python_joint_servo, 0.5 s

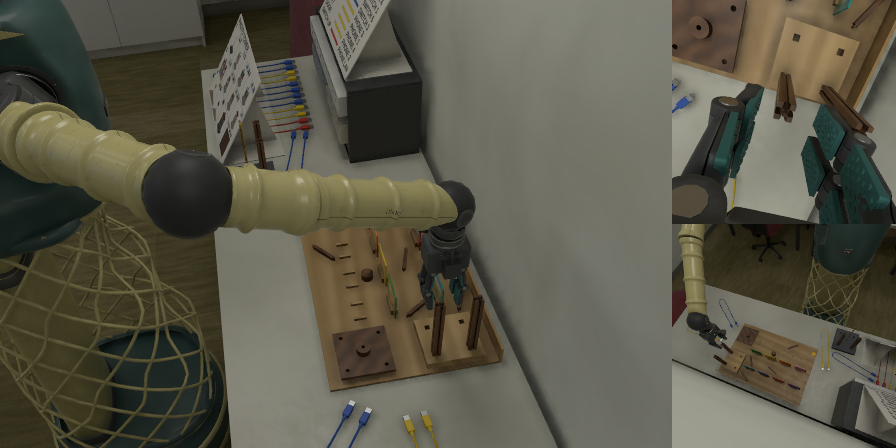R joints 120 57 32 87 -70 -61 -67, 763 -564 1053, 0 0 -100, 99 -12 0, 45. Torso joints 837. Base. Camera 367 -1327 2068, 17 70 -70, 96 -29 -5
arm.servo_j([2.096, 0.995, 0.567, 1.513, -1.224, -1.061, -1.167])
arm.gripper.move(0.045)
torso.move(0.837)
base.move(0.000, 0.000, 0.000)

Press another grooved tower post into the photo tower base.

arm.servo_j([2.012, 0.979, 0.568, 1.486, -1.218, -0.983, -1.159])
